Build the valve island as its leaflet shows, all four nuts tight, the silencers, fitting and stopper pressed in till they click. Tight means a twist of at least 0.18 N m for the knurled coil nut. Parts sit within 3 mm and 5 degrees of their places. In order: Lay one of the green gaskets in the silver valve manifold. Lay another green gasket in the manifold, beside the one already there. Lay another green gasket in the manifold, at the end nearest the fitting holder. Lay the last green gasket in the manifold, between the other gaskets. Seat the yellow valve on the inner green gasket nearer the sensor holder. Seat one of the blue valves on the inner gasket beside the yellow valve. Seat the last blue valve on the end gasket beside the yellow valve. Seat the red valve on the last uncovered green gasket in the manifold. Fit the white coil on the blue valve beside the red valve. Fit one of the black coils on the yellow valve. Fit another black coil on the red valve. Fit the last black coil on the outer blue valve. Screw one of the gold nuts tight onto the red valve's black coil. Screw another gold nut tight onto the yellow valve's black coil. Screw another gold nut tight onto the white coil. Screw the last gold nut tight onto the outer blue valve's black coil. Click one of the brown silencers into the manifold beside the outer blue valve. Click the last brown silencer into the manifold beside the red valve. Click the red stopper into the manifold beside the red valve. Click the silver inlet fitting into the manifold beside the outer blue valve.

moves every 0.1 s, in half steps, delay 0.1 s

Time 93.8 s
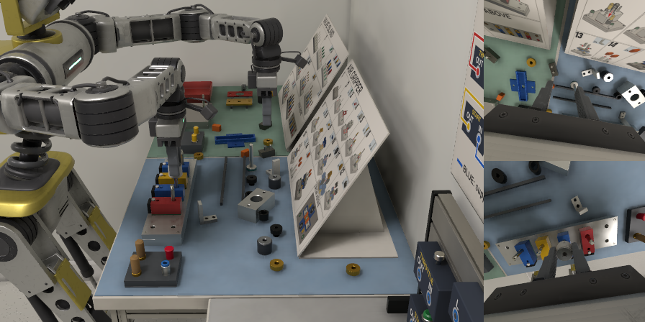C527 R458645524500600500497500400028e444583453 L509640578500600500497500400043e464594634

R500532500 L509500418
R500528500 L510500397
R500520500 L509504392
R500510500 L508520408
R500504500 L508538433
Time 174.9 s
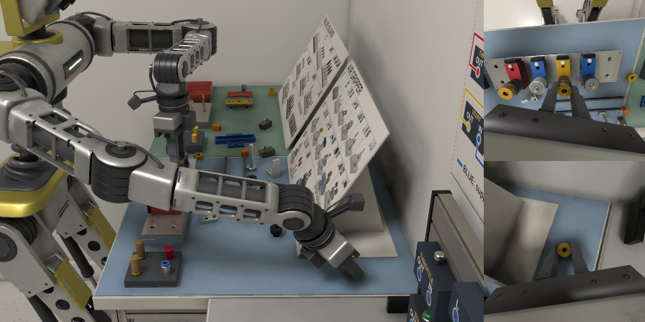C527 R544668465554580526544500410025e445608456 L458647537500600500542500591024e469596608

L502498498498618500500
L502498498498618500500
L502498498500618500500
L502498498500618500500
L502498498498618500500
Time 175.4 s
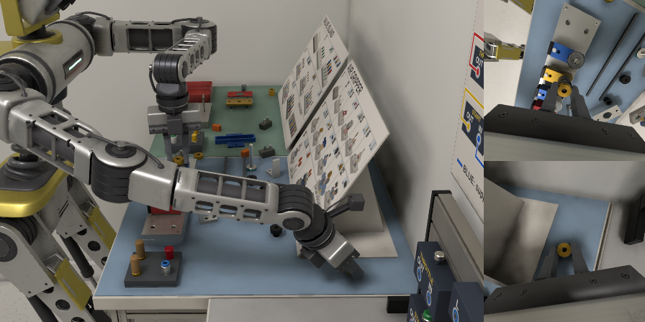C527 R544667465554580526544500410025e445608456 L458647537500600501600500502024e469595608

L502498498498620500500
L502498498500620500500
L502498498500618500500
L502498498500618500500
L502498498500618500500
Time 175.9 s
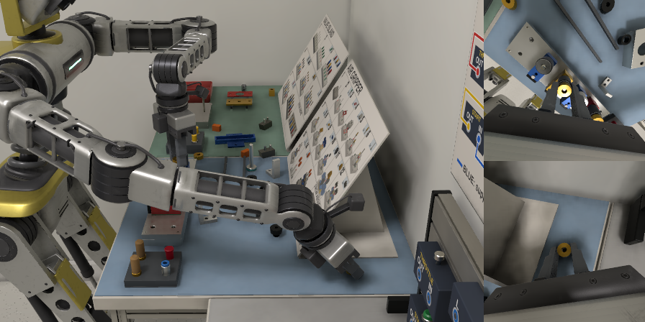C527 R544668465554580526544500410025e445608456 L458647537500600500545500411024e469595608

L502498498500618500500
L502498498500618502500
L502498498500618502500
L502498498500618500500
L502498498500618500500
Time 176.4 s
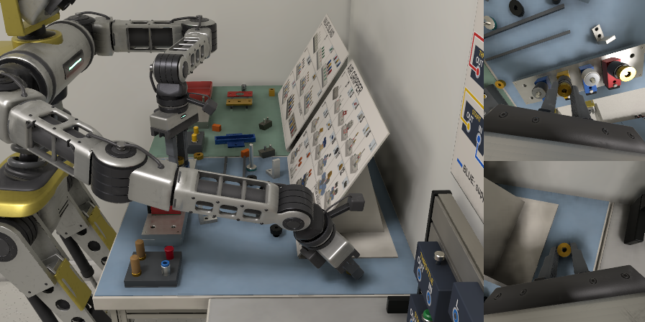C527 R544668465554580526544500410025e445608456 L458647537500600500439500421024e469594608

L502498498498616500500
L502498498498608500500
L502498498498570500500
L502498498500532500514
L502498498500512500511
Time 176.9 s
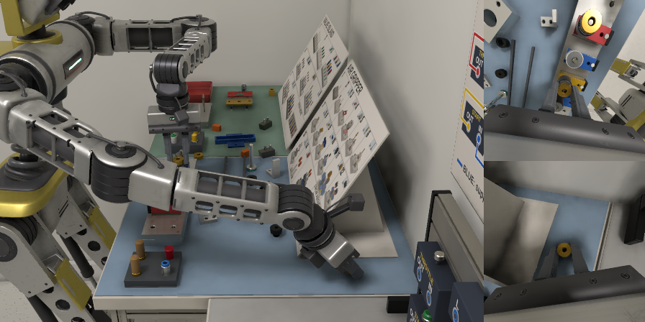C527 R544668465554580526544500410025e445608456 L458647537500600500400500495024e469594608

hold
hold
L500500502498494500500
L500500500500468500500
L500500500500438500500
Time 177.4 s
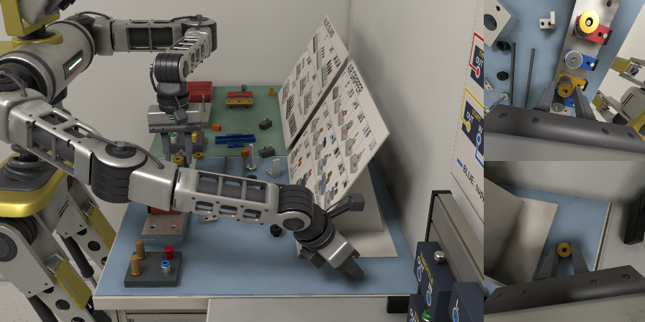C527 R544668465554580526544500410025e445608456 L458647537500600500400500493035e469594608

L500500500500412500500
L500500500500392500500
L500500500500384500500
L498500500500384500500
L498500500500384500500
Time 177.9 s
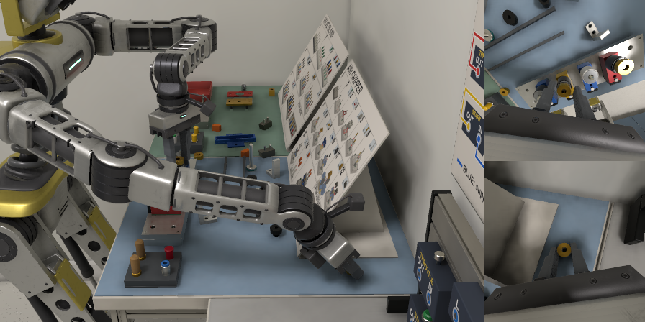C527 R544668465554580526544500410025e445608456 L458647537500600500447500415035e469594608

L500500500500382500500
L500500500500382500500
L500500500500384500500
L500500500500384500500
L500500500500382500500
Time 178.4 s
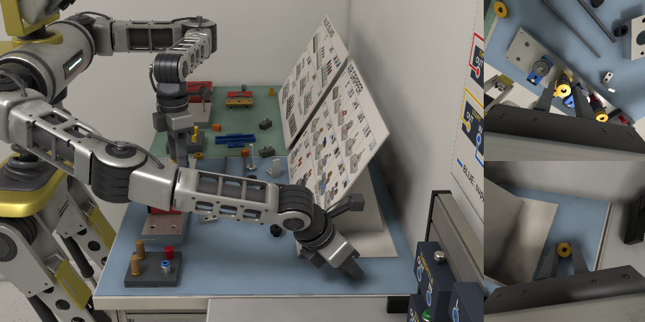C527 R544668465554580526544500410025e445608456 L458647537500600500553500415035e469595608

L500500500500382500500
L500500500500384500500
L500500500500384500500
L500500500500384500500
L500500500500384500500
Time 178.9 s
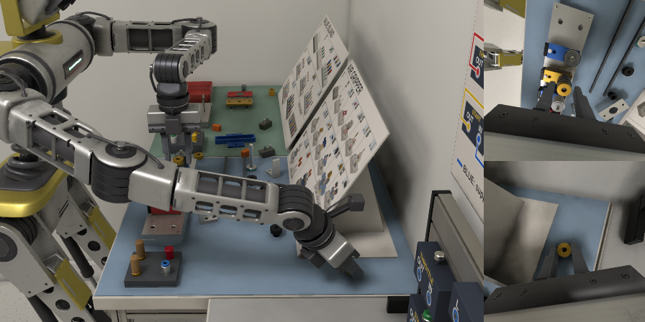C527 R544668465554580526544500410025e445608456 L458647537500600500599500511035e469596608

L500500500500382500500
L500502500500382500500
L500502500500384500500
L500500500502384500500
L500500500502384500500
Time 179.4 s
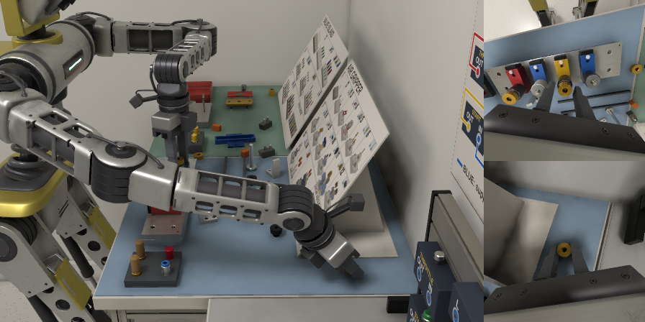C527 R544668465554580526544500410025e445608456 L458647537500600500533500594035e469597608

L500500500500386500500
L500500500500394500500
L500500500500430500500
L500500500500470500477
hold
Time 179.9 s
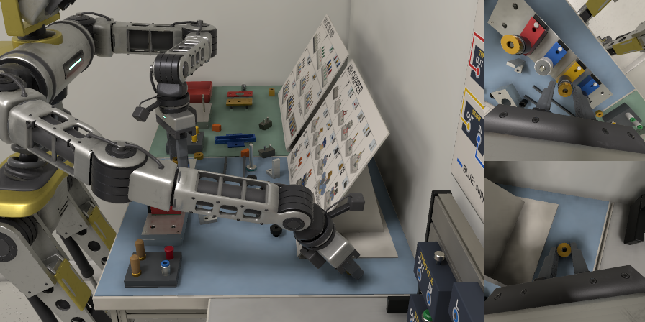C527 R544668465554580526544500410025e445608456 L458647537500600500450500586035e469597608

hold
L502500498500500498500
hold
hold
R500496500 L502500498498532500500
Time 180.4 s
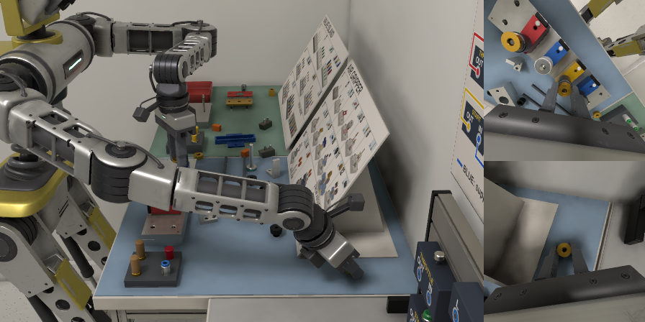C527 R544668465554580526544500410025e445608456 L458647537500600501448500585024e469597608

R500492498 L502500498498566500500
R495486495 L502500498500592500500
R489480494 L502500498500610500500
R481470490 L502500498500616500500
R475464487 L502498498500618500500
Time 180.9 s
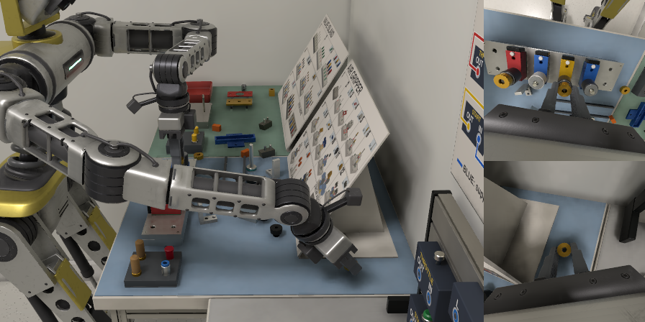C527 R543664464554580526544500410025e443606453 L458647537500600500521500598024e469597608

R470460486 L502498498500620500500
R472460486 L502498498498620500500
R472460486 L502498498498618500500
R472460486 L502498498500618500500
R472460486 L502498498500620500500
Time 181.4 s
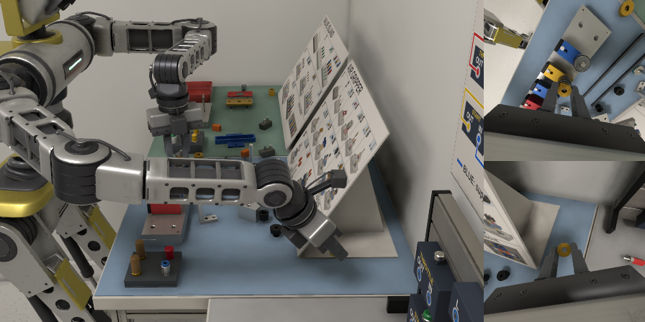C527 R535652460554580526544500410025e434600443 L458647537500600500597500524024e469596608

R475458487 L502498498498620500500
R473460488 L502498500498620500500
R473460488 L502498500500618500500
R476466495500496502500 L502498498500618500500
R477472509497488505500 L502498498500620500500
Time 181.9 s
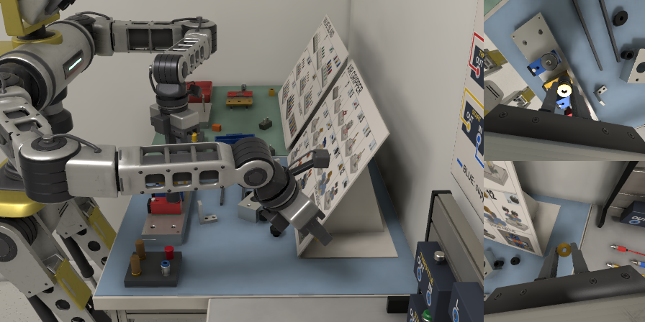C527 R527641456554580526544500410025e426595436 L458647537500600500564500423024e469595608

R472486539491474514500 L502498498500620500500
R463494572486458521500 L502498498500618500500
R454502598479448527500e539478530 L502498498500618500500
R449504612475442526500e547470539 L502498498500620500500
R448504616471438525500e549474547 L502498498500620500500
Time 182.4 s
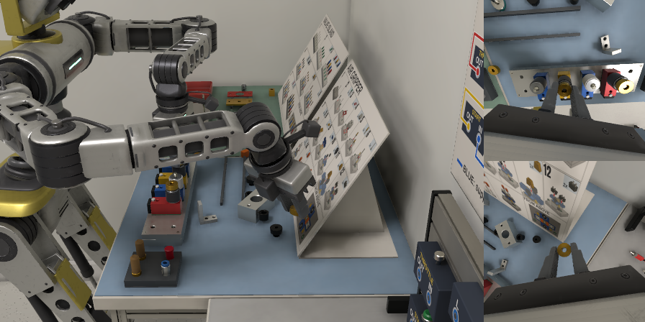C527 R517639474529591530573499432025e430591438 L458647537500600500458500409024e469595609

R449504612468438521500 L502498498500618500500
R453502603467440516500 L502498498500616500500
R460502589466444512500 L502498498500608500500
R473500563473454508500 L502498498500572500500
R483500536480466504500 L502498498500532500514
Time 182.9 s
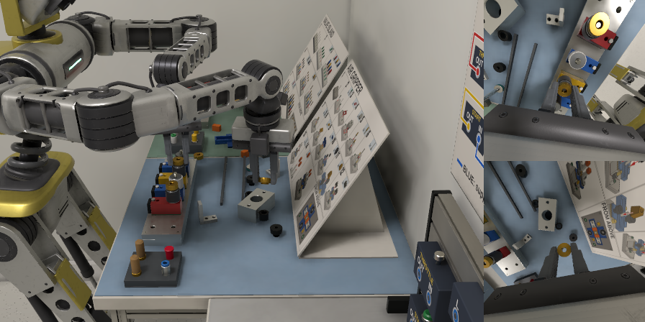C527 R504639502502600507598499482025e444584454 L458647537500600500401500489024e469594608

R491500516490482502500 L502498498500510500511
R497500507 L502498498498498500500
R500500500500500500500 L502498498498470500500
L502498498500440500500
L502498498500412500500
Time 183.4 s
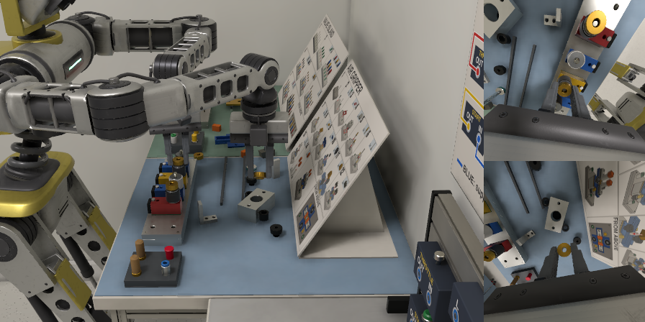C527 R503639505500600500600500494025e448583459 L458647537500600500402500481027e469594609

R500500500 L500498498500392500500
L500500500500384500500
L500500500500382500500
L500500500500382500500
L500500500500384500500
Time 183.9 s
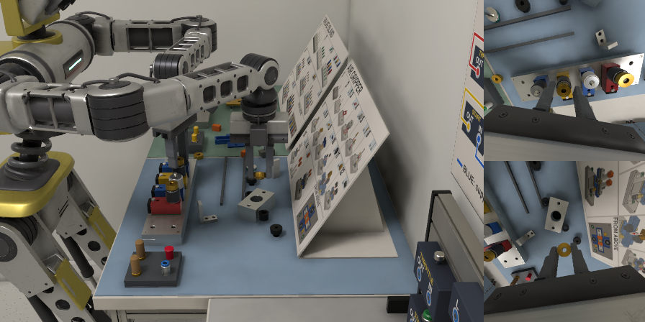C527 R503639505500600500600500494025e448583459 L458647537500600500467500405035e469594608

L500500500500384500500
L500500500500382498500
L500502500500382498500
L500502500500384500500
L500500500498384500500
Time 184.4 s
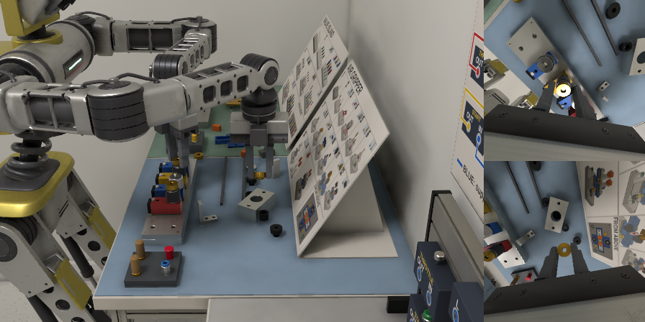C527 R503639505500600500600500494025e448583459 L458647537500600500571500430035e469595608

L500498500498384500500
L500500500500384500500
L500500500500382500500
L498500500500382500500
L498500500500384500500
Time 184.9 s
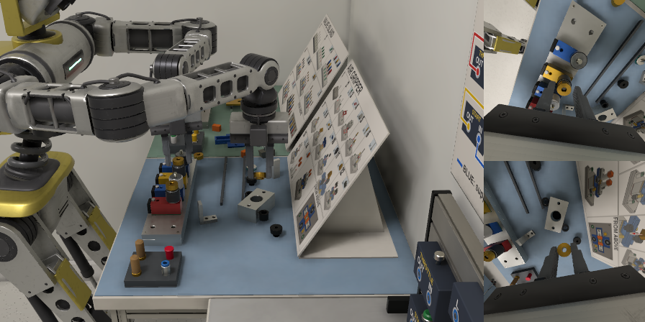C527 R503639505500600500600500494025e448583459 L458647537500600500594500533035e469596608

L500502500500384500500
L500502500500384500500
L500500500500382500500
L500500500500382500500
L500500500500386500500
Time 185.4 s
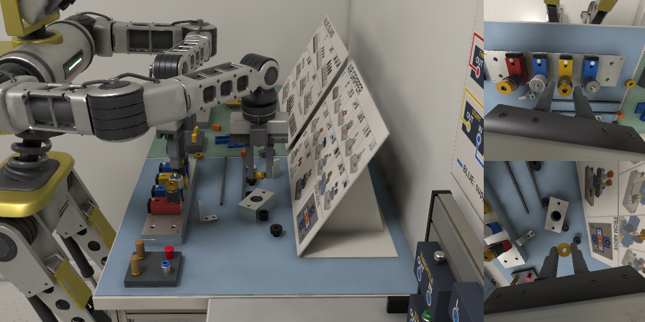C527 R503639505500600500600500494025e448583459 L458647537500600500511500599035e469597608

L500500500500396500500e500498502
L500500500500432500500
L500500500500470500477
L500500500500490502500
hold
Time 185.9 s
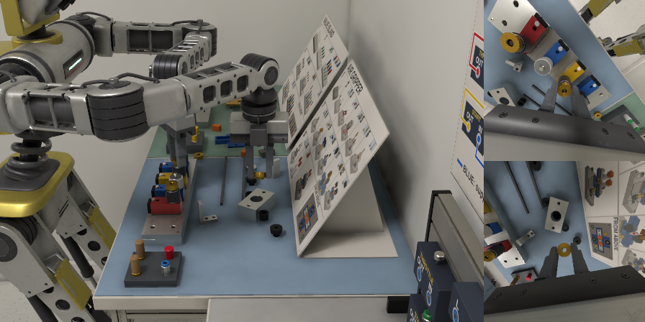C527 R503639506500600500600500494025e448583459 L458647537500600500448500585025e469597608

hold
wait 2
L502500498500532498500
L502500498500566498500
L502500498500592500500
L502498498500610500500
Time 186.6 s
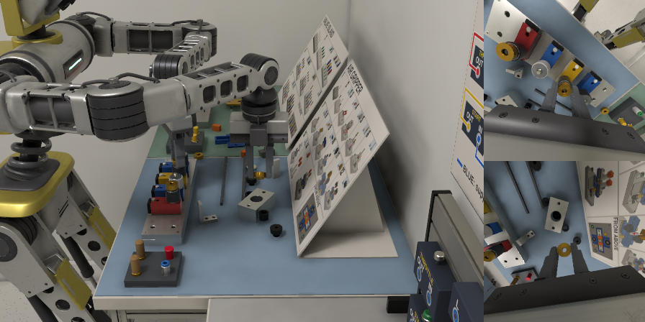C527 R503639505500600500600500494025e448583459 L458647537500600500469500595025e469597608

L502498498500618500500
L502498498500620500500
L502498498500620500500
L502498498498618500500
L502498498498618500500
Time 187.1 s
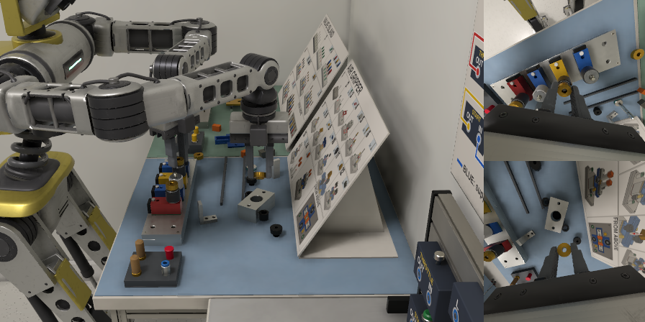C527 R503639505500600500600500494025e448583459 L458647537500600501570500572025e469596608

L502498498498620500500
L502498498498620500500
L502498498498620500500
L502498498498620500500
L502498498500618500500
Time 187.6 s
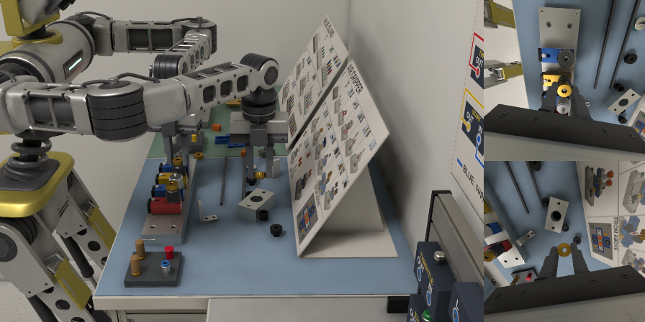C527 R503639505500600500600500494025e448583459 L458647537500600500595500469025e469595608

L502498498500618500500
L502498498500620500500
L502498498500620500500
L502498498500618500500
L502498498500618500500
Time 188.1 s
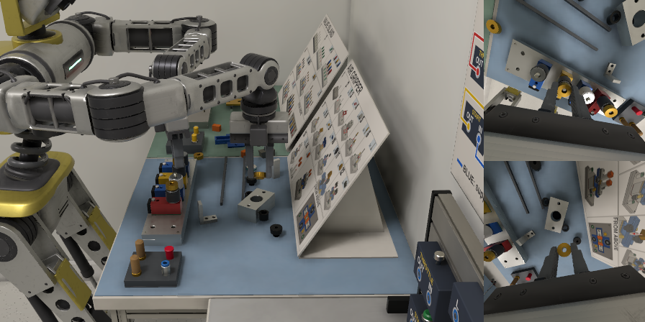C527 R503639505500600500600500494025e448583459 L458647537500600500513500401025e469595608

L502498498500616500500
L502498498500600500500
L502498498500580500500
L502498498500550500500
L500498500500522500500
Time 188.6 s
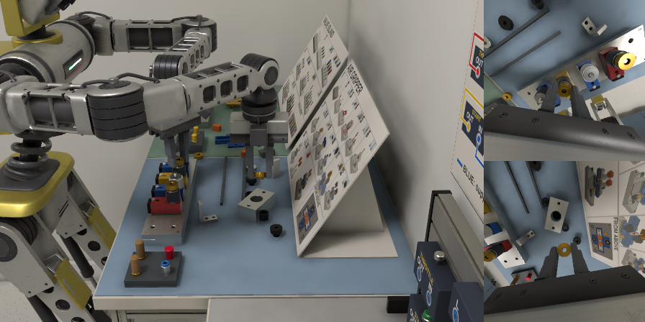C527 R503639505500600500600500494025e448583459 L458647537500600500427500432025e469594608

hold
L500498500500502500500
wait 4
L500496502
hold
hold
L500496500500512500500
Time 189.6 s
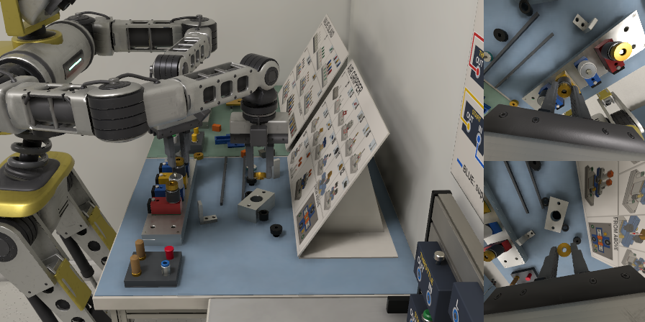C527 R503639505500600500600500494025e447583459 L458647537500600500420500440024e469594609

L500496500500522500500
L500496502500520500500
L500496502500514500500
hold
hold
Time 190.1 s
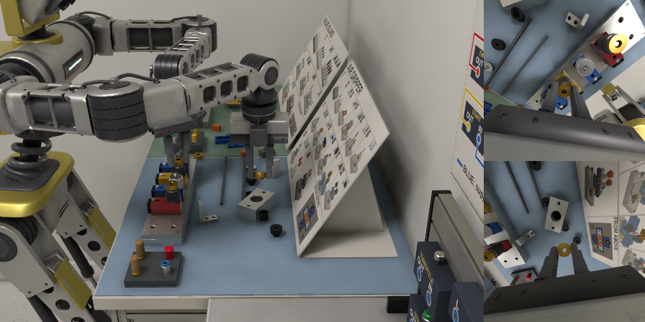C527 R503639505500600500600500494025e448583459 L458647537500600500413500451024e469594609

L500496500500512500500
L500496500500522500500
L500496502500522500500
L500496502500516500500
hold
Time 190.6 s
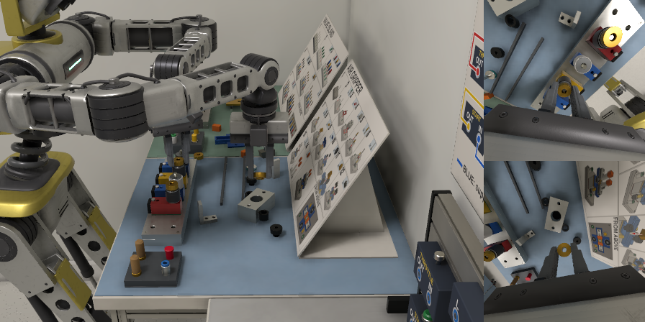C527 R503639505500600500600500494025e448583459 L458647537499600500408499462024e469594609

hold
L500498500502514498500
L500498500502524498500
L500498502500520500500
L500498502500514500500
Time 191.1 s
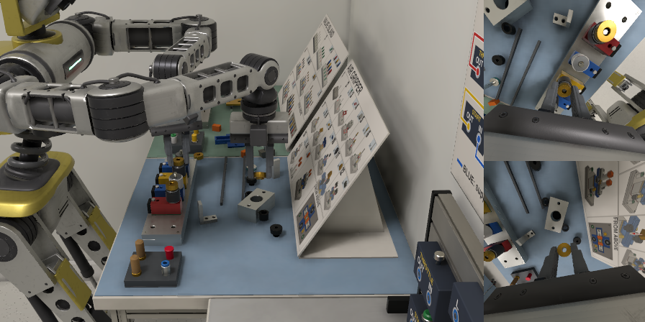C527 R503639505500600500600500494025e448583459 L458647537500600500404500473025e469594608

L500498502500508500500
hold
hold
L500498500500514500500
L500498500500526500500
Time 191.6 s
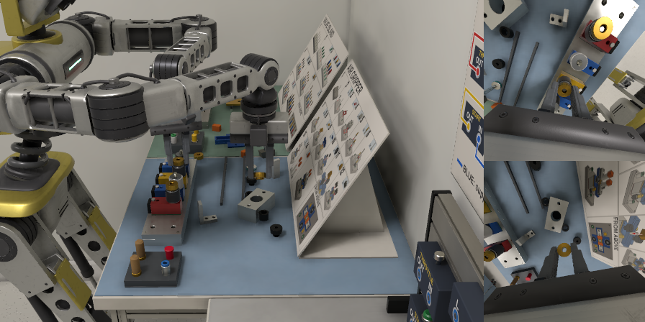C527 R503639505500600500600500494025e448583459 L458647537500600500402500478025e469594609

L500498500500526500500
L500498500500518500500
L502498500500510500500
hold
hold
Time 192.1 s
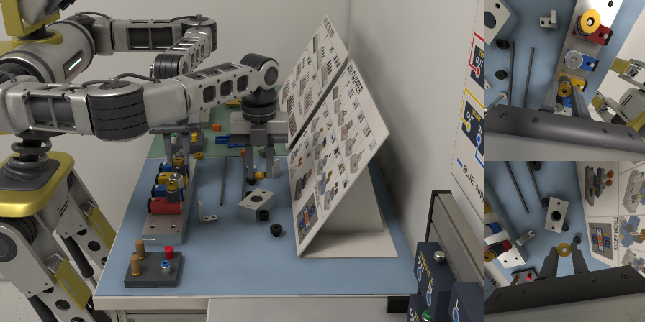C527 R503639505500600500600500494025e448583459 L458647537500600500400500494025e469594609

R493500504504500499500 L500498500500500500515
R479500509510500500500 L500498500500500500512
R451500521520500500500
R423498533533500499500 L500498500
R398498541538500498500 L500488500
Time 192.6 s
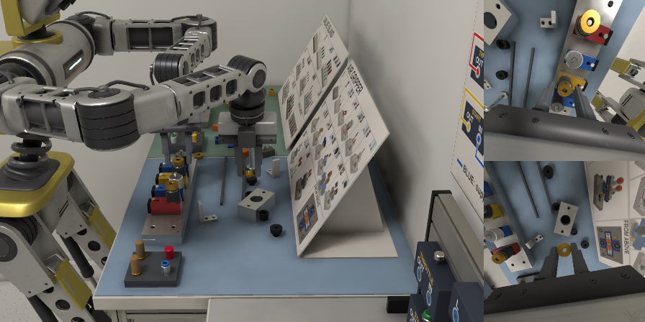C527 R495639509501599512600500494025e444584454 L458647537500600500400500495037e469594608

R385498544540500497500e431522427 L501476504500496500500
R381496547541500499500e426522432 L502472518500480500500
R387498545543500499500e426526445 L503474534500460500505
R408510539539498500500e434528453 L509486561500432500500
R435518529535498500500 L513496585500408500500
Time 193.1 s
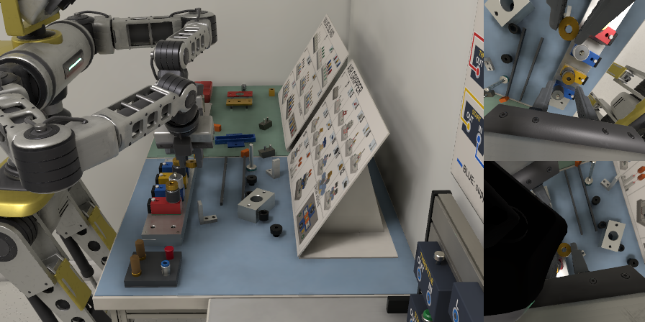C527 R465639521504588548600499493025e425591435 L459641543500600500404500472042e469591613

R463518518523500501500 L516500599500396500497
R483514508510500500500 L517500603502392500500
R495508503504500499500 L515500605502390502500
L514502601500392502500e452494599
R500500500 L512510590500396500500
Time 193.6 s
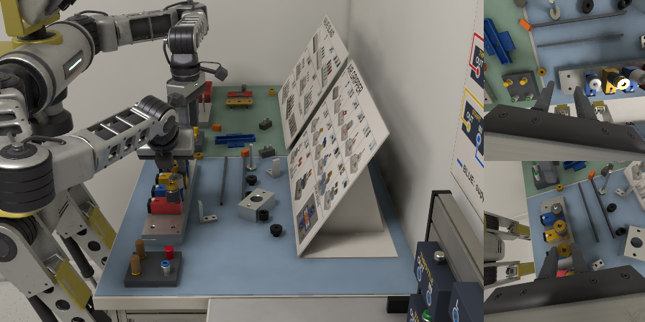C527 R457643524504580560600500494025e417595430 L463641571500600500473500404039e462591640

L510520572500406500500
L506540548500432500500
L504554526502458500500
L502552510502480500500
L500538502
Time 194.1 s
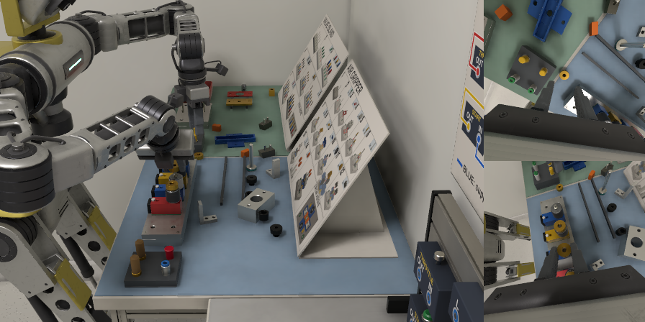C527 R457643524504580560600500493025e417595430 L465650585500600500538500407039e451594656

L500520500
hold
L500502500
hold
L500500500
hold
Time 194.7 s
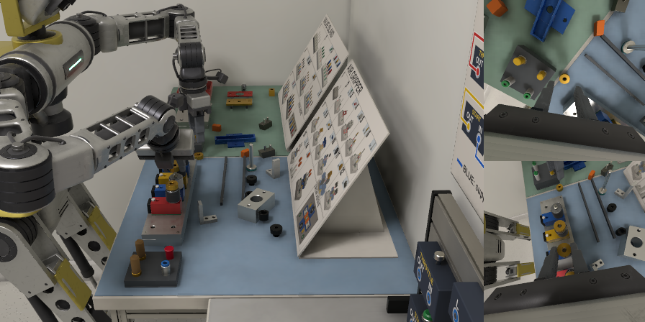C527 R457643524504580560600500494025e417595430 L465654585500600500538500408039e451597656

hold
R500502500
R500504500
R500508500
R500508500
R500508500
R500508500
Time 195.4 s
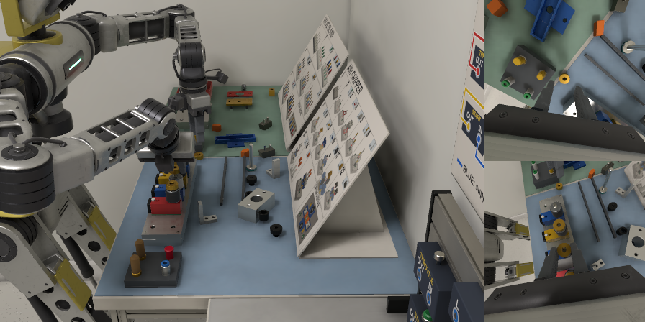C527 R458644524504580560600500494025e417596430 L465654585500600500538500408039e451597656

R500506500
hold
hold
R500502500500500500514 L500506500
R500502500498500500510 L500516500
R500502500494500501500 L500534500
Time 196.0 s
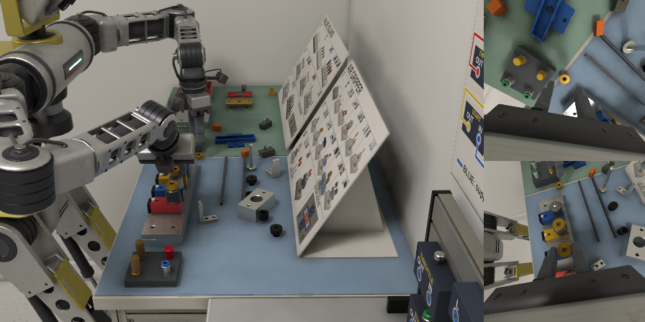C527 R457645524504580560600500494039e417596430 L465655585500600500538500408039e451597656

R500502500486500501500 L500546500
R502502500474500502500 L500550500
R500502500464500502500 L500544500
R502502500460500503500 L500540500498500502500
R504504499460500503500 L498544500
